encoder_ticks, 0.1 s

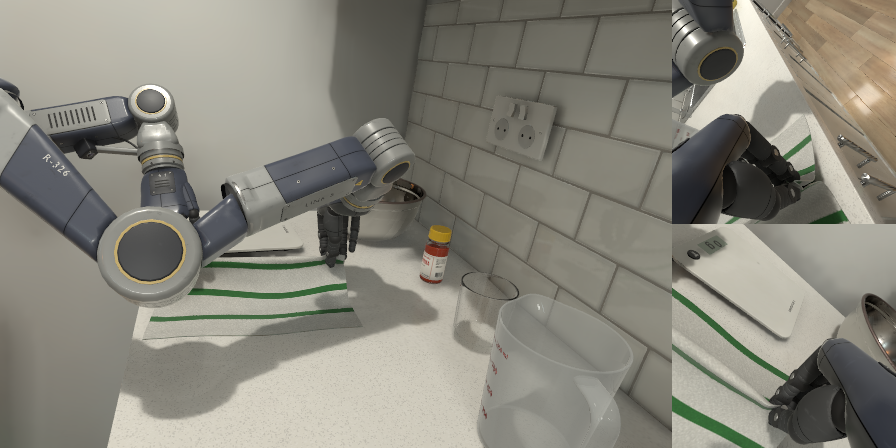R joints 67 61 -44 58 76 -95 -70, 489 -489 56, 1 1 -100, 68 73 2, 0, tips 14 37 125, 20 48 125, 4 47 125, -13 47 122, -28 49 109. L joints -74 64 45 53 -2 -97 -91, 305 -318 56, 10 -13 -99, 68 73 -3, 0, tips 15 -37 125, 21 -50 125, 5 -48 125, -12 -47 122, -28 -49 109. Torso joints 608. Camera -99 -786 371, 84 41 -36, 48 -87 11
2815,2748,1552,2711,2915,965,1256,0,14,37,125,20,48,125,4,47,125,-13,47,122,-28,49,109,1203,2776,2564,2652,2028,950,1018,0,15,-37,125,21,-50,125,5,-48,125,-12,-47,122,-28,-49,109,608

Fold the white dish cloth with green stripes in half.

2768,2774,1562,2728,2917,965,1324,0,17,59,117,20,38,121,5,44,123,-13,47,122,-28,49,109,1242,2796,2556,2684,2029,877,1004,0,16,-50,121,20,-42,122,5,-46,124,-12,-48,122,-28,-49,109,608
